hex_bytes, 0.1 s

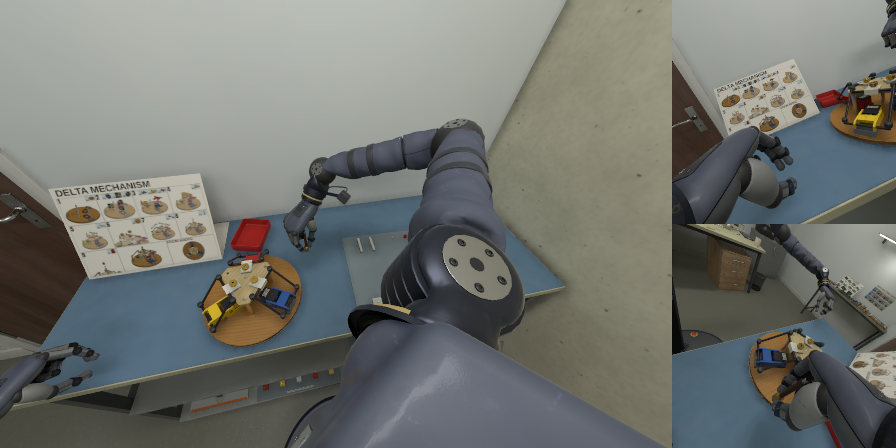R -89 517 413, 7 99 -10, -75 -1 -66, 2, tips 15 34 124, 17 58 125, 6 44 66, -10 40 59, -20 38 54. L -544 565 119, 27 88 38, 19 34 -92, 16, tips 15 -31 124, 24 -62 125, 6 -63 125, -10 -40 66, -21 -39 59. Base. Head -55 46. Camera 666, 0 72 70, 100 0 0

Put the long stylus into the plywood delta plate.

7AD9127C880F80976BFEC800800800800800800800800800800800800800800800800800800800800800D35800800800800800800800800800800800800800800800800800800800800
